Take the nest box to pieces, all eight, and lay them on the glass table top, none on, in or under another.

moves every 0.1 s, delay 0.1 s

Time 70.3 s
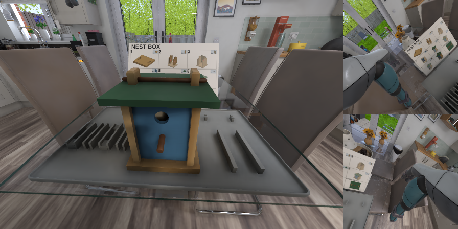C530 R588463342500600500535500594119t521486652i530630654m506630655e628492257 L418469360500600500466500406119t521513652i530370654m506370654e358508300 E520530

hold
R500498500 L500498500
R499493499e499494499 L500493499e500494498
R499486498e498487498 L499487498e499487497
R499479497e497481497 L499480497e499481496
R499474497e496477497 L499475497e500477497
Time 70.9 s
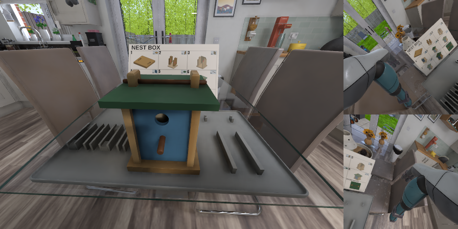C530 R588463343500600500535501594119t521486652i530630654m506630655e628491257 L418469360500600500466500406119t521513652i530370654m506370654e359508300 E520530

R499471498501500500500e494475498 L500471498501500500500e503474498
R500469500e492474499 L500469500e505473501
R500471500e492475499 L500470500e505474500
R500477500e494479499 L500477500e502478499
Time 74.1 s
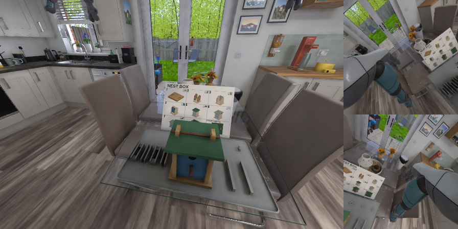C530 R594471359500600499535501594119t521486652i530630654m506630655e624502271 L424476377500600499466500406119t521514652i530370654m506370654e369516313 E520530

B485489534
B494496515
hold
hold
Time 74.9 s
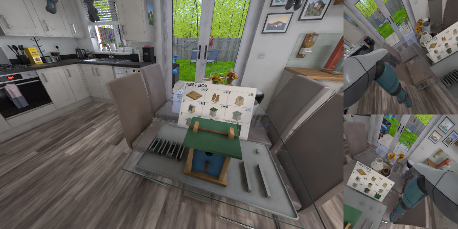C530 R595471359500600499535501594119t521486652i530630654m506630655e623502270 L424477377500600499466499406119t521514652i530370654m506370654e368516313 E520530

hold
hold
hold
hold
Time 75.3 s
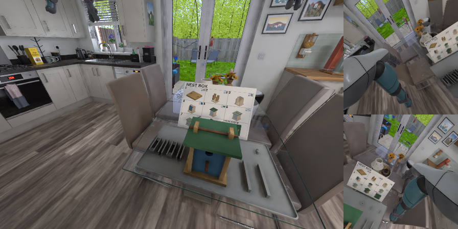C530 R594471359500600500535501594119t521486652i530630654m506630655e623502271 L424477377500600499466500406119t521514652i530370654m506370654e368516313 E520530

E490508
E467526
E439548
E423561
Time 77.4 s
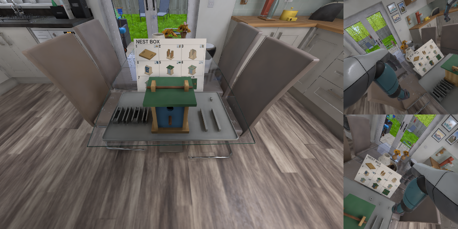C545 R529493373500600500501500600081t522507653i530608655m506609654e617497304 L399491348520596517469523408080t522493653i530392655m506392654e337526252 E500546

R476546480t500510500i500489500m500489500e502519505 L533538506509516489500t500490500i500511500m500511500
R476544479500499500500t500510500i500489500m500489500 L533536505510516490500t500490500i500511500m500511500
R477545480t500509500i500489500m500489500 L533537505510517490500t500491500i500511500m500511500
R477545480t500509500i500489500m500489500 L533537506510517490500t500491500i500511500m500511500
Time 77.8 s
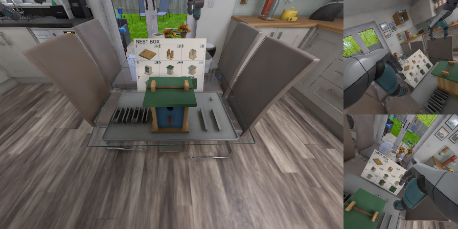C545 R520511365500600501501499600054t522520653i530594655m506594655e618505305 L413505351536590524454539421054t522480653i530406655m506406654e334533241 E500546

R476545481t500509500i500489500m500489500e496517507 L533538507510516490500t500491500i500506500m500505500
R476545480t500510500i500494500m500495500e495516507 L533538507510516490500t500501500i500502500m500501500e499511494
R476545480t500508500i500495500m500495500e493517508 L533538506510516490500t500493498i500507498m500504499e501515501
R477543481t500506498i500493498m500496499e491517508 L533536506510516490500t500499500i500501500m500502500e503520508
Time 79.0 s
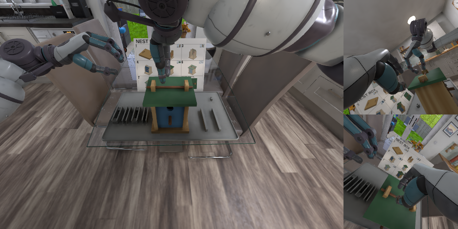C545 R496552350501600500501500600025t521535653i530580655m506580654e608522314 L454547357580558518445582482032t521468653i530416655m506415655e344570252 E500546

L519526474508500486500
L514522470507496487500
L510518468505494487500
L508515468504493487500e513541455
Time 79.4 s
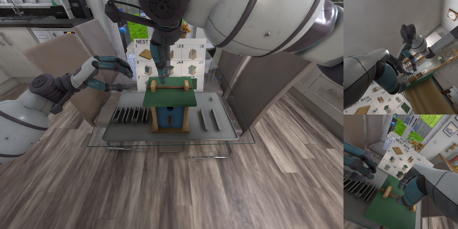C545 R496552350500600500501500600025t522535653i530580655m506581655e608523315 L461557347588540525461592492033t521469653i530415655m506415655e351593245 E500546

L507514466504492487500
L508514464504492487500
L509516463505491486500e539554445
L514516464505489486500
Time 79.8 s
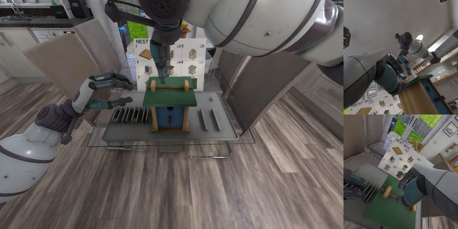C545 R496552350500600500501500600025t522535653i530580655m506581655e608523315 L464562334590522536479597494033t521469653i530415655m506415655e359611225 E500546

L522516466505487487500
L534514474505485489500
L541511483504484492500
L539507492503486495500
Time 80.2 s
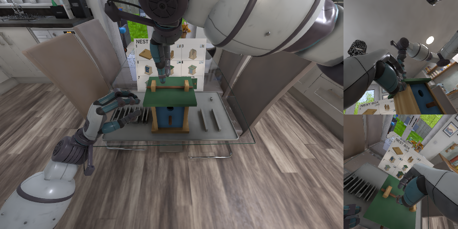C545 R496552350500600500501500600025t522535653i530580655m506581655e608523315 L474567323584504554496600498033t521469653i530415655m506415655e381632203 E500546

L529504497502490497500e548523486
L515502499e528512494
L505500500500499500500
hold
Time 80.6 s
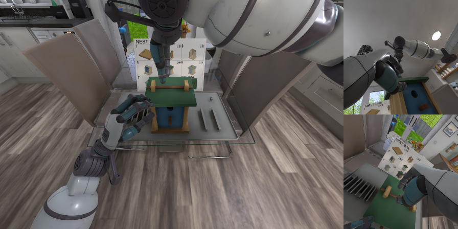C545 R496552350500600500501500600025t522535653i530580655m506581655e608523315 L484569321577500564500600500033t521469653i530415655m506415655e402643195 E500546

L500500500
hold
R500505499
R500513498
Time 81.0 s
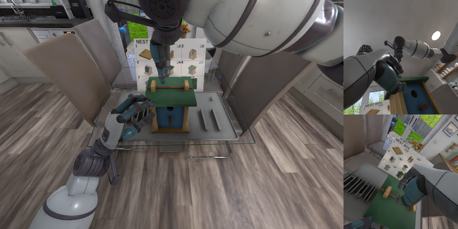C545 R496552350500600500501500600025t522535653i530580655m506581655e608523315 L484569321577500564500600500033t521469653i530415655m506415655e401643196 E500546

R499519499
R499519500
R499517499
R500515499500500501500
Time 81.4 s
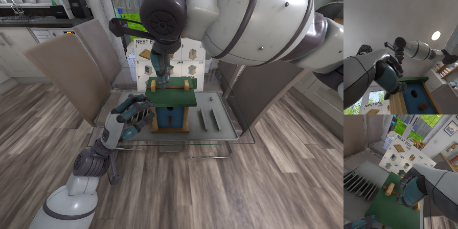C545 R495559349500600500501500600025t522535653i530580655m506581655e608526315 L484569321577500564500600500033t521469653i530415655m506415655e401643196 E500546

R501511499
hold
R500504501
hold
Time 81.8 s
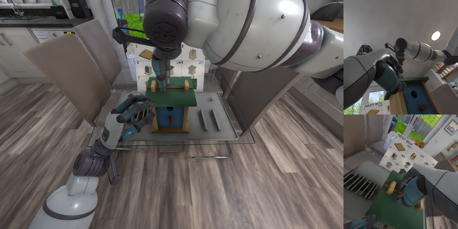C545 R495561349499600500501500600024t522536653i530581655m506581655e609529315 L484569321577500564500600500033t521469653i530415655m506415655e401643196 E500546

Rt499499500
hold
Rt499503500i500497500m500497500
R500503500t500505500i500495500m500495500
R500502500i500494500m500495500
Rt500506500i500499500m500494500
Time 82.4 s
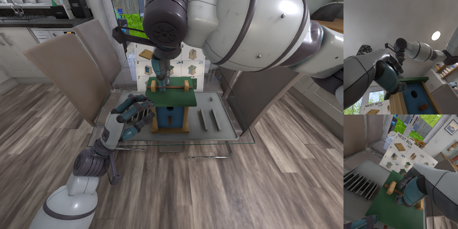C545 R495561349499600500501500600022t522536653i530578655m506578655e609529315 L484569321577500564500600500033t521469653i530415655m506415655e401643196 E500546

Rt500506500m500494500
Rt500506500m500494500
Rt500507500m500494500
Rt500508499m500499500
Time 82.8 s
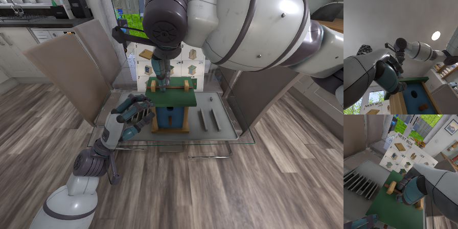C545 R495561349499600500501500600014t522540654i530577655m506571655e609529315 L484569321577500564500600500033t521469653i530415655m506415655e401643196 E500546

Rt500508499m500500499
Rt500508499
hold
Rt500505498i500497499m500498499
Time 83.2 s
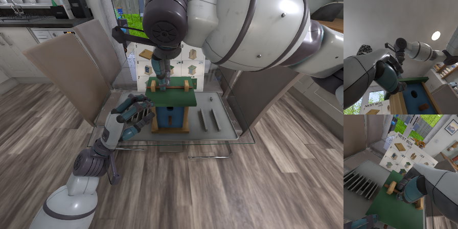C545 R495561349499600500500500600009t522545654i530577655m506571655e609529315 L484569321577500564500600500033t521469653i530415655m506415655e401643196 E500546

Rt500508497i500495499m500496499
hold
hold
hold
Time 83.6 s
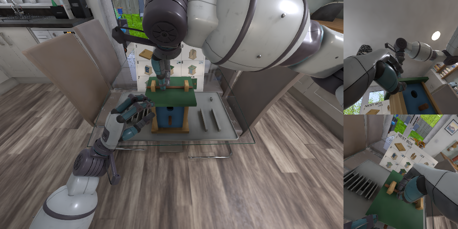C545 R495561349499600500500500600003t521548653i530573654m505571655e609529315 L484569321577500564500600500033t521469653i530415655m506415655e401643196 E500546

R508502501e507497496
R515501501
R522501501
R524502501
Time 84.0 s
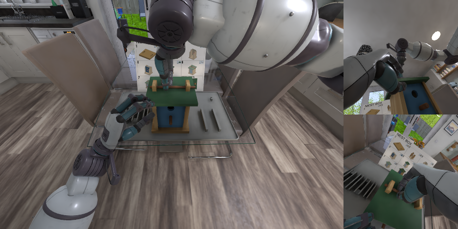C545 R499561349500600500500500600003t522548653i530572654m505571655e612528313 L484568321577500564500600500033t521469653i530415655m506415655e401643196 E500546

R523502500
R521502500
R513502500
Rt500504499m501496498
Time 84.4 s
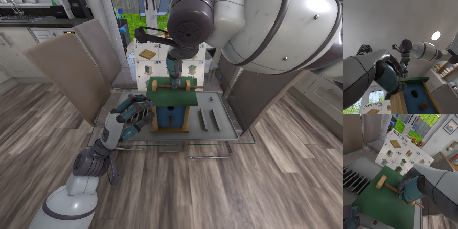C545 R507561349499600500500500600002t522549653i530572654m505571655e619530309 L484568321577500564500600500033t521469653i530415655m506415655e401643196 E500546

R501501500
hold
hold
Rt500502499m500498499
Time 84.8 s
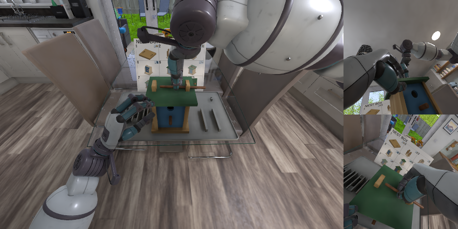C545 R508561349499600500500500600002t522549653i530573654m506570655e621530308 L484568321577500564500600500033t521469653i530415655m506415655e401643196 E500546

Rt499500500m499500500
R500500500t500499500i500501500m500501500
hold
R501499500t500499500i500502500m500501500
R501498500t500498500i500502500m500501500
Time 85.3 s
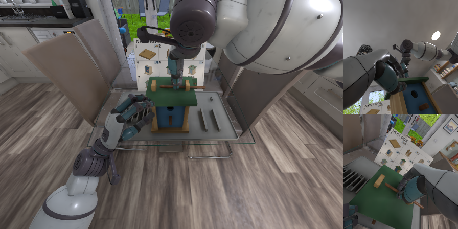C545 R508561349499600500500500600004t522548653i530573654m506572655e620530308 L484568321577500564500600500033t521469653i530415655m506415655e401643196 E500546

R500492500t500494500i500505500m500506500
R501485500t499489500i500509500m500508500e501489499
R506477501i500507501
R515474501
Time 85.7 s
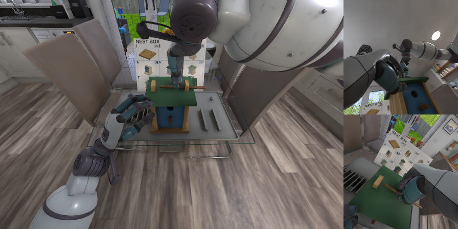C545 R508558349499600500501500600015t522542653i530579654m506577655e620528308 L484568321577500564500600500033t521469653i530415655m506415655e401643196 E500546

R529481501i500499500
R541492500t500499500i500498500
R546503500i500498500e538504470
R542509500
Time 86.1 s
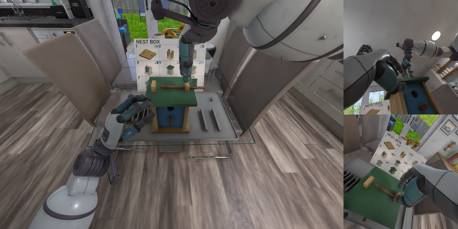C545 R518551350499600500501500600024t521537653i530581655m506580655e629526302 L484569321577500564500600500033t521469653i530415655m506415655e401643196 E500546

R528516500
R514522500
R503525501
R500522501
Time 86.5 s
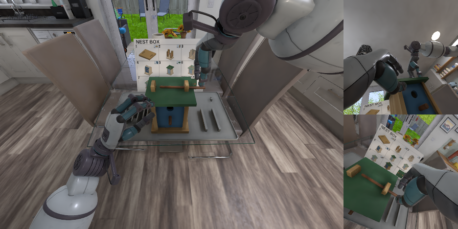C545 R530557349499600500500500600024t521536653i530580655m506580655e639530293 L484569321577500564500600500033t521469653i530415655m506415655e401643196 E500546

R500514500
hold
hold
hold
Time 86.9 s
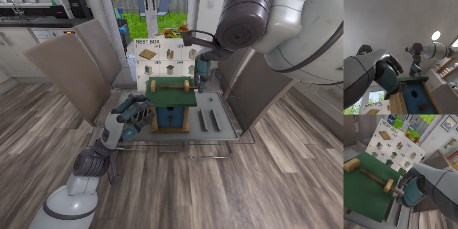C545 R531563349499600500501500600024t521536653i530580655m506580655e640533292 L484569321577500564500600500033t521469653i530415655m506415655e401643196 E500546

hold
Rt500502500i500496500m500496500
Rt500504500i500494500m500494500
Ri500494500
Rt500504501i500494500m500494500
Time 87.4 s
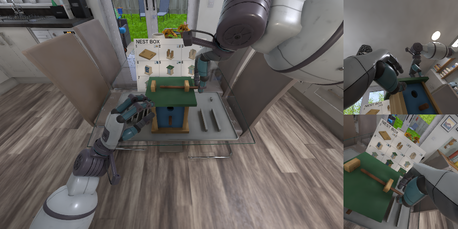C545 R531563349499600500501500600019t521538653i530577655m506577655e640533292 L484569321577500564500600500033t521469653i530415655m506415655e401643196 E500546

Rt500503501i500494500m500494500
Rt500504500i500494500m500494500
Rt500506500i500494500m500494500
Rt500503499i500498499m500499499
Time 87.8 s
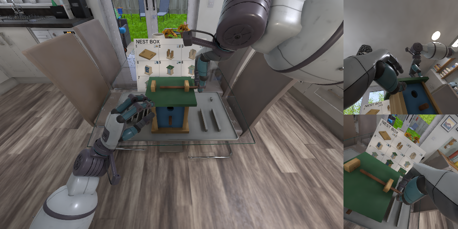C545 R531563349499600500501500600008t521542654i530570655m506570655e640533292 L484569321577500564500600500033t521469653i530415655m506415655e401643196 E500546

Rt500508497i500496498m500498498
Rt501514495i500493496m500497497
Rt501516495i500490496m500495498
hold
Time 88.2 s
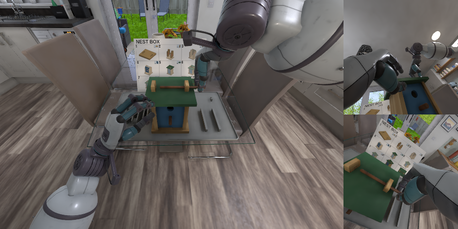C545 R531563349499600500501500600005t521543653i530569655m506569654e640533292 L484569321577500564500600500033t521469653i530415655m506415655e401643196 E500546

Rt501514496
hold
hold
R512500500
R525500500e519499480
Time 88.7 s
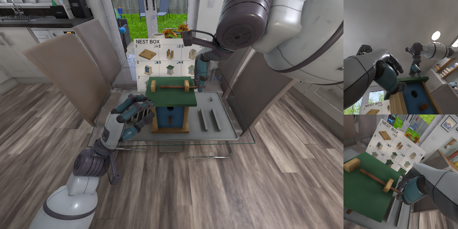C545 R531563349499600500501500600005t521544653i530569654m505569655e640533292 L484569321577500564500600500033t521469653i530415655m506415655e401643196 E500546

R537500500e526500471
R540500499e528499467
R541500500
R541500501
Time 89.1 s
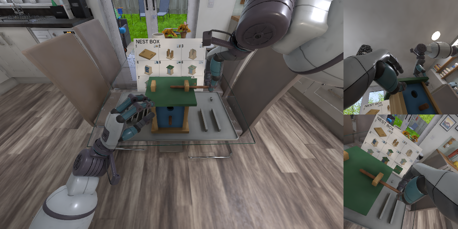C545 R543562349499600500501500600005t521544653i530569654m505569655e649533282 L484568321577500564500600500033t521469653i530415655m506415655e401643196 E500546

R541500501
R541501501500499500500
R541504503500496500500
R539507507500491500500e520502463
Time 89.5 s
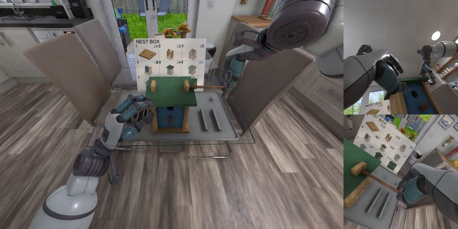C545 R559563349499600500500500600005t521544653i530569654m505569655e658534268 L484569321577500564500600500033t521469653i530415655m506415655e401643196 E500546

R531512511500486500500e516501468
R523514514501482500500e511504476
R515515515501481500500e508505483
R512516516501480500500
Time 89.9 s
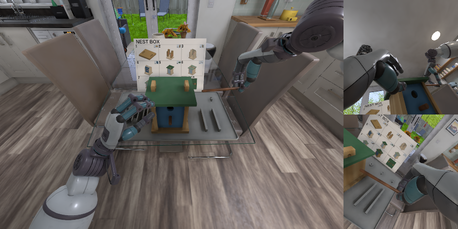C545 R572567353500600500483500598005t521544653i530569654m505569655e665535256 L484568321577500564500600500033t521469653i530415655m506415655e401643196 E500546

R508515516501480500500
R507516516501480500500
R506517515501480501500
R506516515501480501500
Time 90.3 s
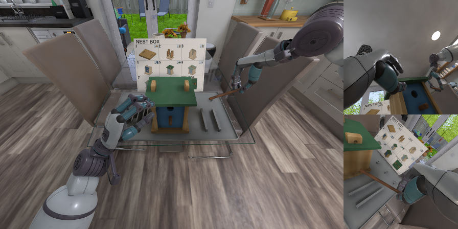C545 R576573359500600501456499590005t521544653i530569654m505569655e666538254 L484569321577500564500600500033t521469653i530415655m506415655e401643196 E500546

R506516515501480501500
R506515516501480500500
R506516516501480500500
R506516516501481500500
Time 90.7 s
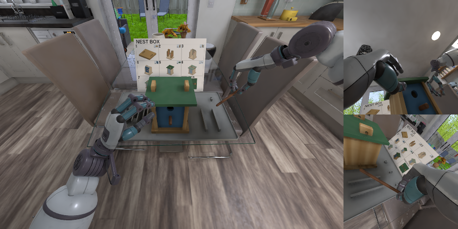C545 R578579365499600502433498574005t521544653i530569654m505569655e664541256 L484569321577500564500600500033t521469653i530415655m506415655e401643196 E500546

R506516515501481500500e492506515
R506516515501480500500t502514496i499491497m501494497e490507518
R506515515501480500500e489508519
R506516516500480500500e487509522
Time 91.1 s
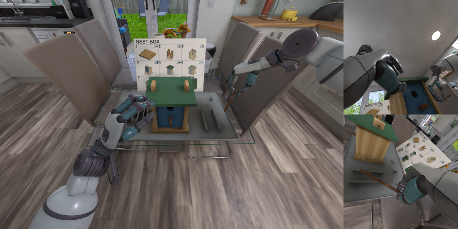C545 R581586371498600503415497553005t521544653i530569654m505569655e661544262 L484569321577500564500600500033t521469653i530415655m506415655e401643196 E500546

R506516515500480499500
R506517516501480499500
R505518515501480500500
R506520515500481500500
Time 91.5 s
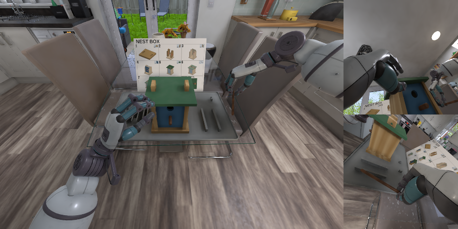C545 R583591377497600504404496527005t522544653i530569655m506569654e656548271 L484568321577500564500600500033t521469653i530415655m506415655e401643196 E500546

R505523514500483499500
R504525512501486499500
R503525507500491499500
R502522503500496499500e495505504
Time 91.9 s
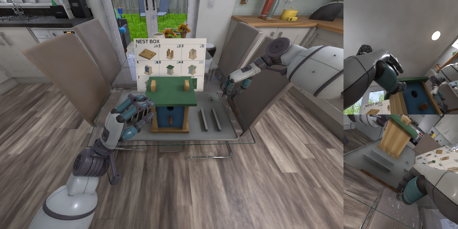C545 R585601383496600504400496504005t522544653i530569655m506569654e649553280 L484568321577500564500600500033t521469653i530415655m506415655e401643196 E500546

R501521500
R500519500
R499513500
hold
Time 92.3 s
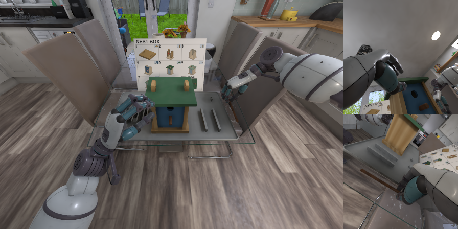C545 R586609384497600504400497500005t522544653i530569655m506569654e647556281 L484569321577500564500600500033t521469653i530415655m506415655e401643196 E500546

Rt501514495m500496498
R500502500
hold
R500500500
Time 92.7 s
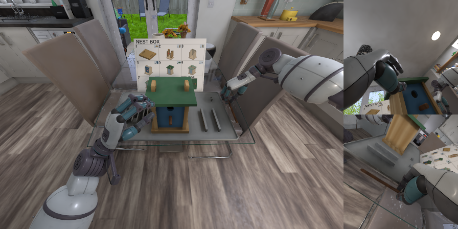C545 R586610384497600504400497500005t522544653i530569655m506569654e647556281 L484569321577500564500600500033t521469653i530415655m506415655e401643196 E500546

hold
hold
hold
Rt501509498i500494498m500497499 L508498506e509505509
Rt500501500i500499500m500499500 L516497512e516508517
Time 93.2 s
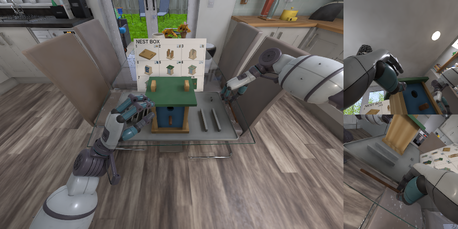C545 R586610384497600504400497500005t522544653i530569655m506569654e647556281 L484569321577500564500600500033t521469653i530415655m506415655e401643196 E500546

Rt500499500i500501500m500501500 L520497514e516508521
L518499513e509505519
Rt500499500i500501500m500501500 L515500511e506503517
Rt500499500i500501500m500501500 L513500510e505502515
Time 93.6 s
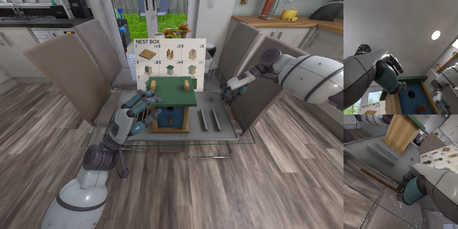C545 R586610384497600504400497500008t522542653i530571655m506570655e647556281 L491568326577500564500600500033t521469653i530415655m506415655e407646203 E500546

Rt500496500i500504500m500504500 L509500506e502501509
Rt500492500i500509500m500509500 Le500500504
Rt500491500i500507500
Rt500492500
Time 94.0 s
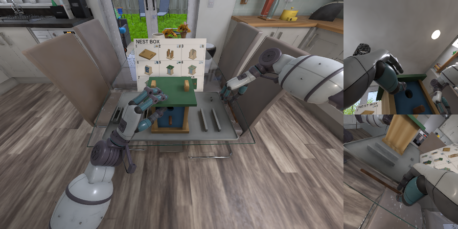C545 R586610384497600504400497500015t522539653i530575655m506575655e647556281 L494568329577500564500600500033t521469653i530415655m506415655e408646207 E500546

Rt500498500
R500496500t500502500m500503500 Lt500497500i500504500m500504500
R499488500t500504500 Lt500495500i500505500m500505500
R499478498 Li500505500m500505500
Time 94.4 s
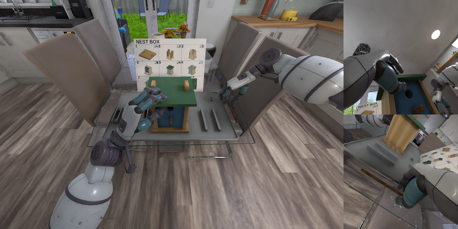C545 R586610384497600504400497500025t521533653i530579655m506578654e647556281 L494568329577500564500600500032t521468653i530416655m506416655e408646207 E500546

R500471495 Lt500496500i500505500m500505500
R501466488m500499500 Lt500497500i500505500m500505500
R501463478e515484484 Lt500497500i500505500m500505500
R501462470e518483480 Lt500497500i500505500m500505500
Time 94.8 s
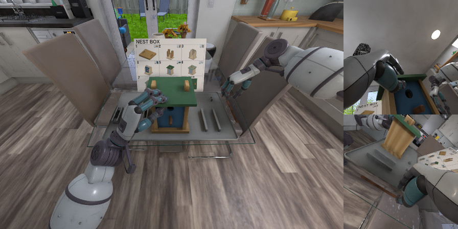C545 R586599382497600504400497500023t522536653i530579655m506580654e649553280 L494568329577500564500600500019t522463653i530423655m506423655e408646207 E500546

R500463468e518484478 Lt500497500i500505500m500505500
R500468472 Lt500496500i500506500m500506500
R500475478 Li500506500m500506500
R500485486 Lt499500500i500502499m500501499
